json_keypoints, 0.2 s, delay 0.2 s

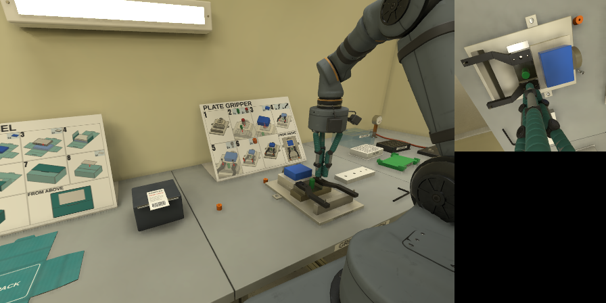R 438 -251 925, 0 0 -100, 87 49 0, 8. Base. Camera -20 238 1222, 88 -34 -34, -38 -93 -4
{"arm": {"points": [438.1, -251.6, 1045.1, 425.3, -258.4, 925.1, 449.8, -244.5, 925.0]}, "base": [0.0, 0.0, 0.000]}

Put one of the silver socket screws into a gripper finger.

{"arm": {"points": [437.6, -252.1, 1035.4, 428.4, -256.9, 915.4, 445.8, -247.0, 915.4]}, "base": [0.0, 0.1, 0.000]}
